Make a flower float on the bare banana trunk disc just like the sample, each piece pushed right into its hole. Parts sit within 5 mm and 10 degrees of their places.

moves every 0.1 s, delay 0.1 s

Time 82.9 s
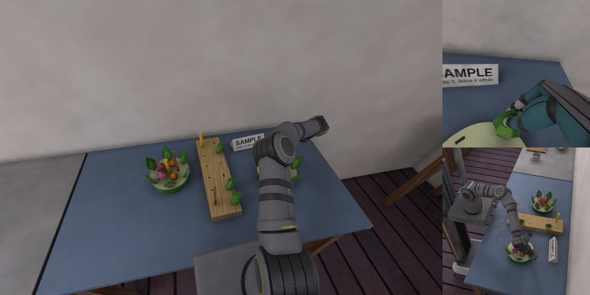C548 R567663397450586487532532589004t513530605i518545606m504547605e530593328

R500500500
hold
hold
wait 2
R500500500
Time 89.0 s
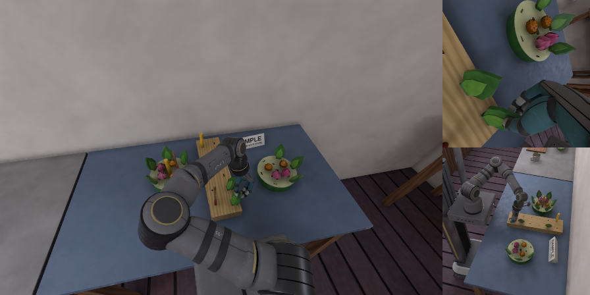C548 R513664337469584456588543521007t513528605i517548605m504546606e468593284

R501494500i500495500
R503487501t500504499i500499499m500498499
R505478502500503500500t501509498i500498498m500496499
R507473503500506500500t501513497i500497498m500495499
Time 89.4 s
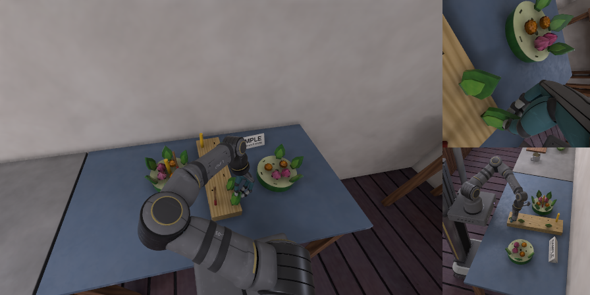C548 R514661337469585456588543521006t512527605i518545605m504545605e469592284

R511474504500512499500t501511497i500496498
R514480504500518499500t501509497i500494498e505500513
R517487505500522499500
R518491505500524499500i499494498
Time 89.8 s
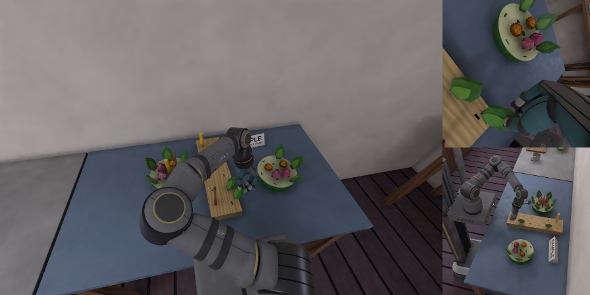C548 R517654338464585461591542508004t513529604i518546605m503545606e471591287

R517494505500524499500
R517495505500524499500
R517496505500524499500
R517497505500524499500
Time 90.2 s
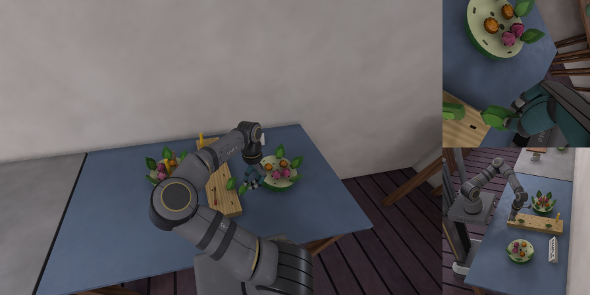C547 R525649346456585472590541483004t513529604i517545605m503545606e476589299

R517497505500524499500e509505520
R517498504499524499500
R517498504499524499500
R517498504499524499500
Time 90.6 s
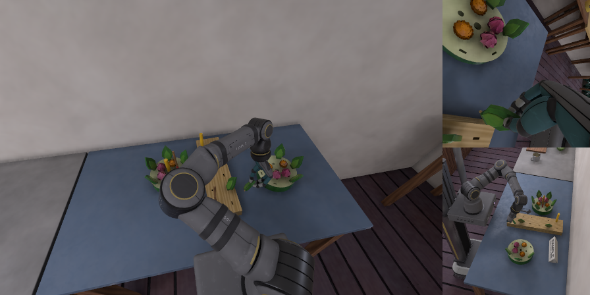C548 R527650342451586485582540459004t513529604i517545605m503545606e477592300

R516499504500524499500
R516499505500524499500t500509497i500495498m500495497
R516499505500524499500
R516499504499524499500
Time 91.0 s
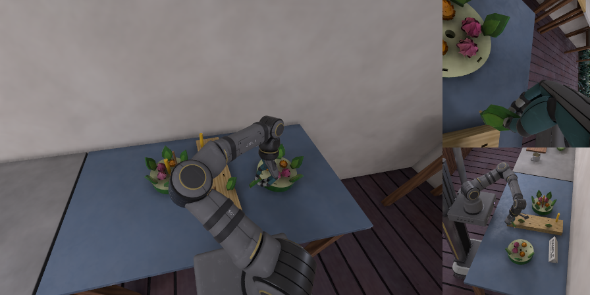C548 R533650344450587499568538438004t513529604i518545605m503544605e481592306

R516499503499524499500e516492513
R516498503499524499500e517490512
R516498503499524499500e518487511
R516498503499525499500e519488511
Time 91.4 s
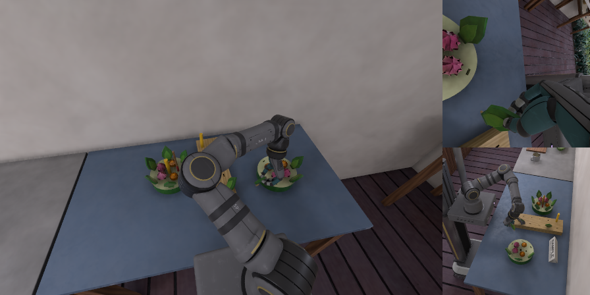C548 R538650346452587511549537421004t513528604i518545605m503544605e486590310

R516499504499525500500e518490510
R515500504500524500500e518490509
R515501505499524500500e519489508
R515501505499524499500
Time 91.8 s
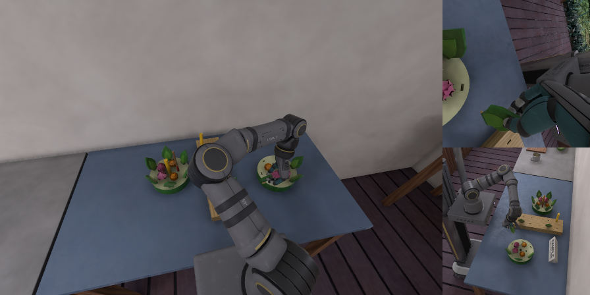C548 R543650347457587523525536410004t513528604i518545605m503544605e492586313

R515501505499524499500
R515501505499524499500e516495508
R515502505499524500500t499509497m501496498e518492507
R515503505499524500500e518493507
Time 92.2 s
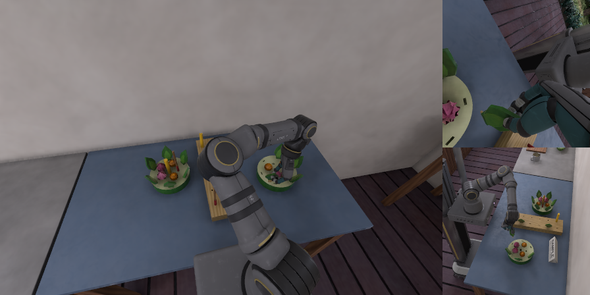C547 R551648355466588533500535406004t513528604i518545605m503544605e500582322

R514506505499523500500
R512509504499520500500
R509513503500514500500
R505514501500509500500
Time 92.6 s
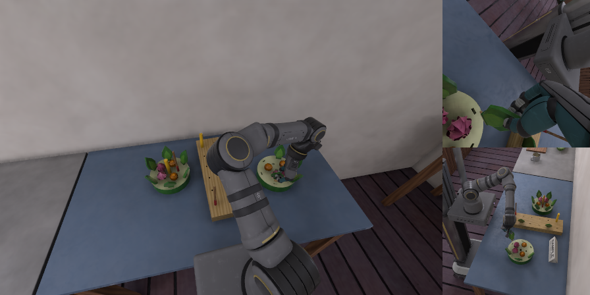C548 R553653351475589539476534409004t513528604i518545605m504544605e502585318

R502511500
hold
hold
hold
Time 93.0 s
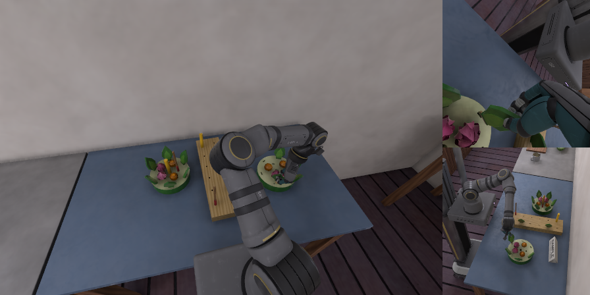C548 R554656351477589541471534410004t513528604i518545605m504544605e503586319

hold
R500500500501497500500
R500501500502495500500
R500501500503493500500
R501501500503492501500
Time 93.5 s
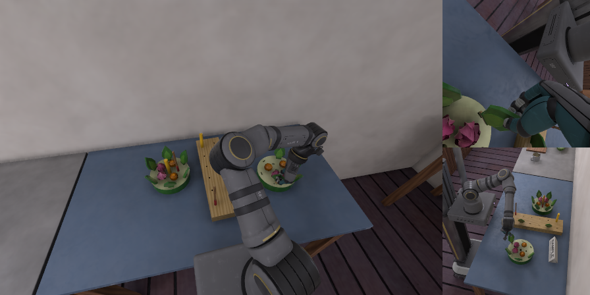C548 R554656351476588541474535410004t513528604i518545605m504544605e502585319

R501501501503492501500
R501502501503493500500
hold
R500501500501498500500
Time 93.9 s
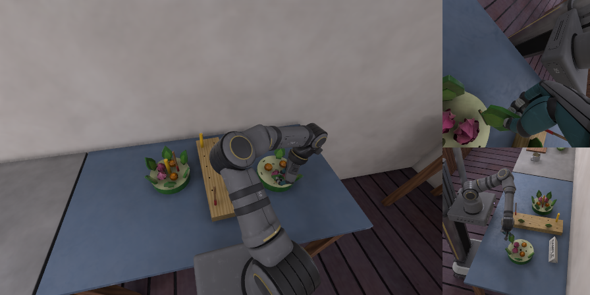C548 R554657351472586542482538409004t513528604i518545605m504544605e502585319

hold
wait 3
R500500499
R500502499
R499504500
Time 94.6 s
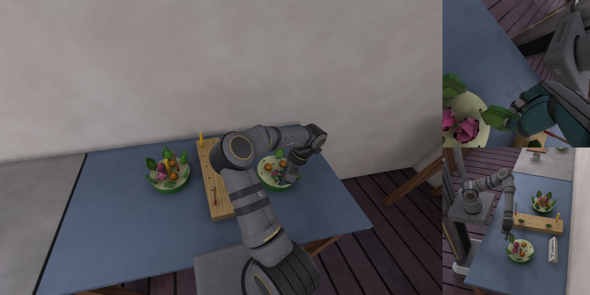C548 R554657351472586542483538409004t513528604i518545605m504544605e503585319

R499506500
R500507501
R500507501
R500507501
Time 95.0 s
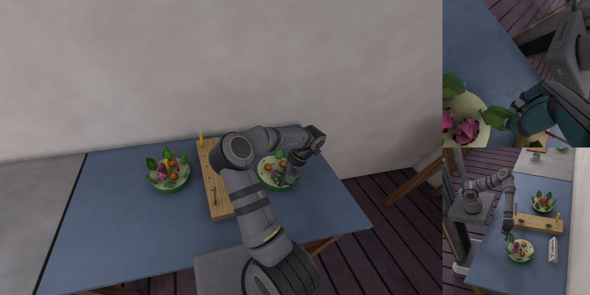C548 R554659351471586542483538409004t513528604i518545605m504544605e503586319

R500507500
R500507500e498506502
R501507500
R501507499
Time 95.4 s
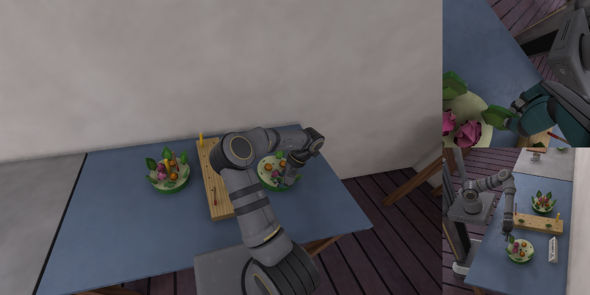C548 R554661351472586542483538409004t513528604i518545605m504544605e502587320

R501507499
R500506499
R500504500
hold
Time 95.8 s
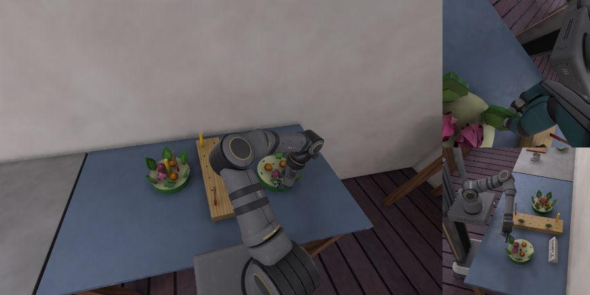C548 R554664351471586542482538409004t513528604i518545605m504544605e502588320

hold
Rt500507498i500497499
R500500501t500502500i500499500m500499500
R500499501t500499500i500501500m500501500
R500498500t500499500i500501500m500502500
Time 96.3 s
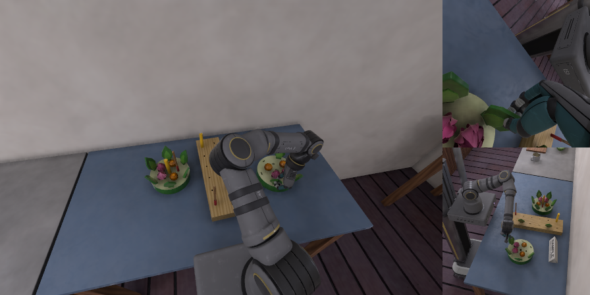C548 R554664351472586542482538409005t513527605i518545605m504544605e502588320

R500494498t500498500i500502500m500502500
R499488496t500498500i500503500m500503500
R497479496499498499500t500495500i500507500m500507500
R494473498499495498500t500493500i500510500m500511500
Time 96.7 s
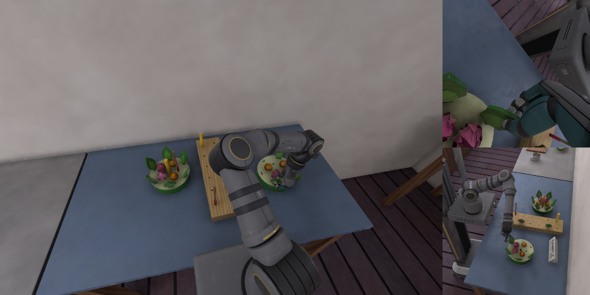C548 R554661350472586542483539409010t512525605i518548605m504547605e502586319

R488475506500489497500t500496500
R482482514501483496500m500506500
R479489521501479496500i500503500e485502492
R477492524501477495500
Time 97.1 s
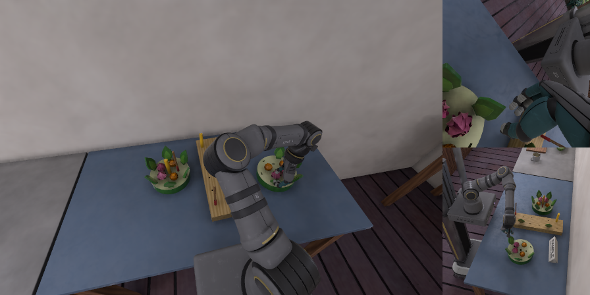C548 R549654352470587538496539408025t512520605i518557605m503557605e497584315

R478494526501477495500
R479496526502476495500
R478497526502476495500
R478497525503476496500
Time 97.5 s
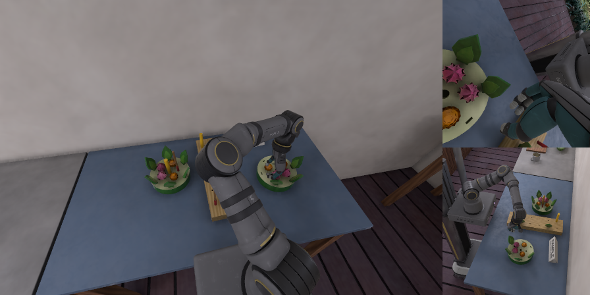C548 R542652360465589531523540411026t512520605i518558605m503558605e494585314

R477497526503477496500
R479497526504477496500
R480497526504477496500e493506498
R479497525504476496500e493507499
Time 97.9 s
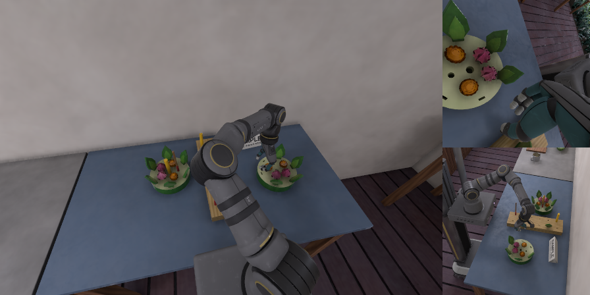C548 R534651368463590524548540422026t512520605i518558605m503558605e491587313

R480497525504476497500
R480497526505476497500
R480497526505477497500
R479497527505477498500
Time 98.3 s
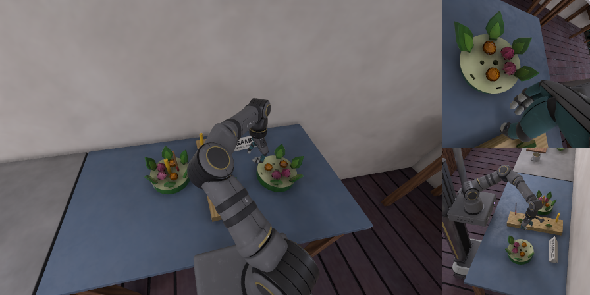C548 R527650376461590517568541440026t512520605i518558605m503558605e490588312

R478498527505477498500
R478500527505477498500
R479501528506477498500
R480501529506477499500
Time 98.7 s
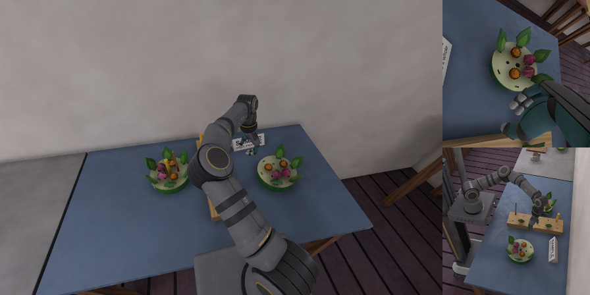C548 R520650385459591511583542462026t512520605i518558605m503558605e490590313

R480502528506476500500
R479502527506476500500e502509506
R478503527506476500500
R478502527506477500500
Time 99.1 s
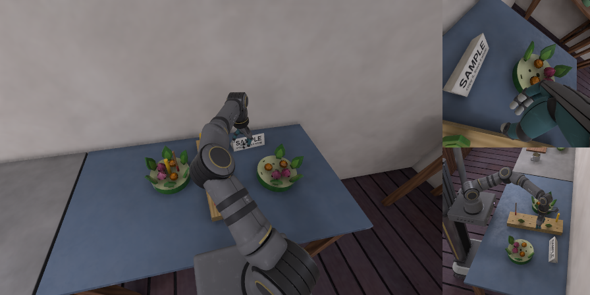C548 R513651394458591506590542489026t512520605i518558605m503558605e491593315

R479503525505478501500
R481504522505480501500
R484506516504485501500
R488507511503490501500
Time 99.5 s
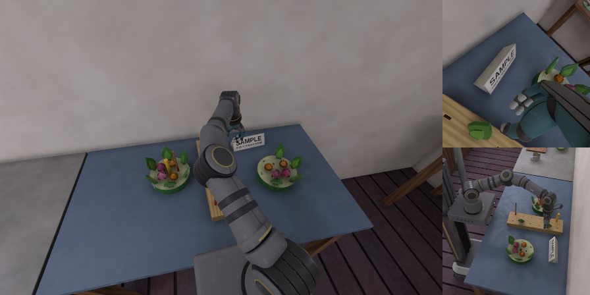C547 R508650408457590500589543514026t512520605i518558605m503558605e496593324

R493505506
R497503503
hold
hold
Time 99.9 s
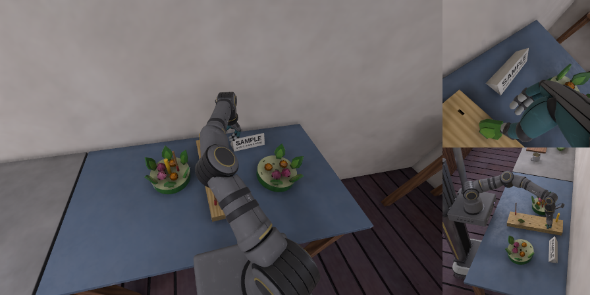C547 R505651410456590498588543520026t512520605i518558605m503558605e496594324

hold
R498504499500499500500
R495509499499499500500
R491518497
R488524496
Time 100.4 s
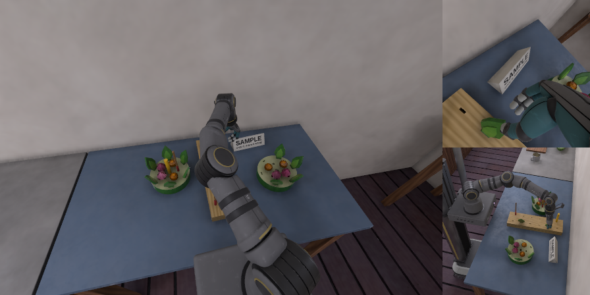C548 R502656403456590498588543520026t512520605i518558605m503558605e493597318

R488524496
R490519498
R495511499
hold
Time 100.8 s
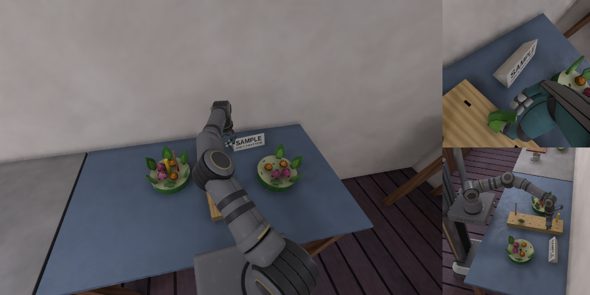C547 R500661408456590497588543521026t512520605i518558605m503558605e494598324

hold
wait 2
Rt500506500i500496500m500495500
hold
Rt500506500i500496500m500495500
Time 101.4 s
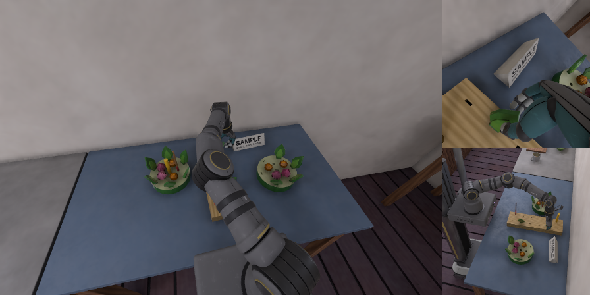C547 R500661408456590497588543521021t512523605i518557605m503556605e494598324

Rt500505500i500496500m500495500
Rt500505500i500496500m500495500
Rt500505500i500496500m500495500
Rt500505500i500496500m500495500
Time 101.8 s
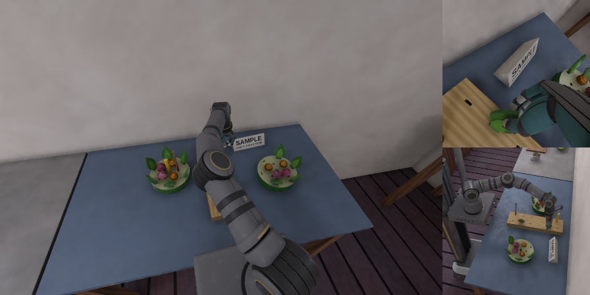C547 R500661408456590497588543521010t513529605i518552605m504550605e494598324

Rt500500499i500496500m500495500
Rt500500499i500496500m500500499
Ri500495500m500500499
R501496500i500495500
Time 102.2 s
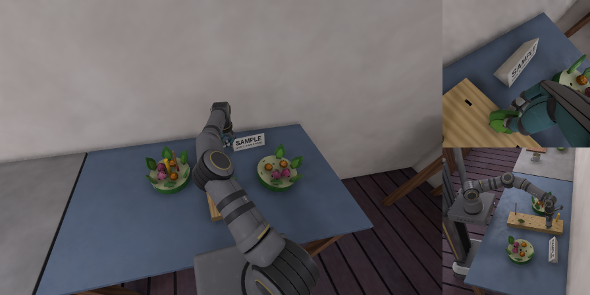C547 R500661408456590497588543521007t513528605i518547605m503547605e494598324

R501489501t500503500i500499500m500499500
R502481501500498500500t501508498i499498498m500497499
R505473500500495500500t501511497i499496498
R508472499500489499500i499495498m500497499
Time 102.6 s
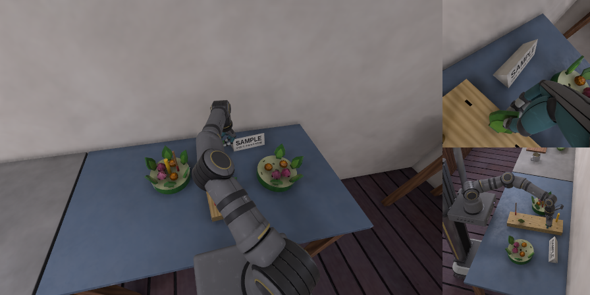C547 R500658409457590497588543522005t513529605i518547605m503547605e494595324

R513477499500483499500i500494498m500496499e502488497
R517485499500478499500
R519490498500475499500
R520492497501475499500
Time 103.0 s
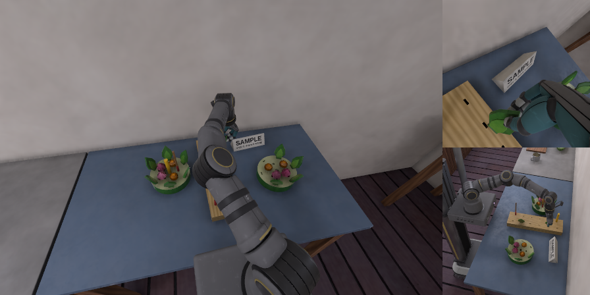C548 R502653402459590489583542537004t513530604i518547605m503547605e493593317

R521494496501475499500
R520496496501475499500
R520497496501474499500
R518497496501474499500
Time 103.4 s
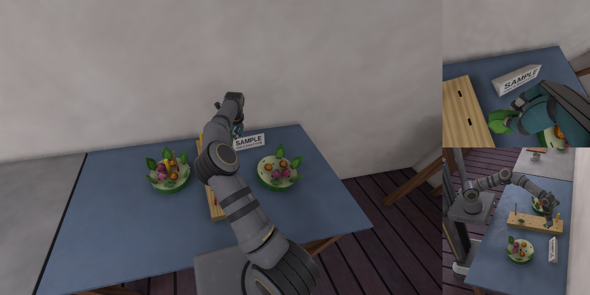C548 R509651400464591479569541560004t513530604i518546605m503547606e495589316

R518497495501474500500
R518497495501475500500
R518498496501475500500e510491501
R518498497501475499500
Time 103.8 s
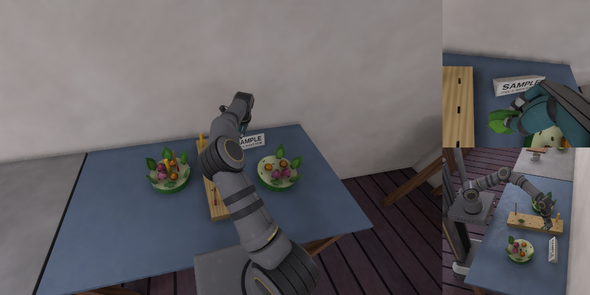C548 R515650398472591471548540578004t513530604i518546605m503547606e498585316

R518498497501474499500
R518498496501474500500
R518498496501474500500
R518499495501475500500
